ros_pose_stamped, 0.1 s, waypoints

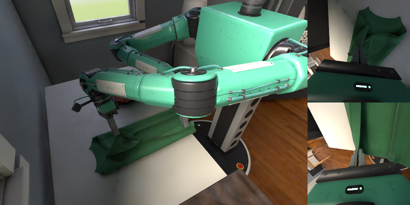R 343 64 48, 1 50 -87, -3 -87 -50, 4. L 627 -3 98, -6 54 -84, 7 -84 -54, 2. Base. Camera 711 434 628, -37 -64 -67, -87 50 0
right_pose: {position: {x: 0.3432, y: 0.0639, z: 0.0477}, orientation: {x: -0.966, y: 0.016, z: -0.003, w: 0.257}}
right_gripper: {position: 0.0038}
left_pose: {position: {x: 0.6273, y: -0.0030, z: 0.0976}, orientation: {x: -0.958, y: -0.043, z: 0.019, w: 0.282}}
left_gripper: {position: 0.0020}
base: {forward: 0.0000, left: 0.0000, turn_left: 0.000}

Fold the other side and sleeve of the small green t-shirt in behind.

right_pose: {position: {x: 0.3430, y: 0.0578, z: 0.0416}, orientation: {x: -0.960, y: 0.016, z: -0.002, w: 0.280}}
right_gripper: {position: 0.0027}
left_pose: {position: {x: 0.6271, y: -0.0213, z: 0.0791}, orientation: {x: -0.955, y: -0.046, z: 0.020, w: 0.293}}
left_gripper: {position: 0.0038}
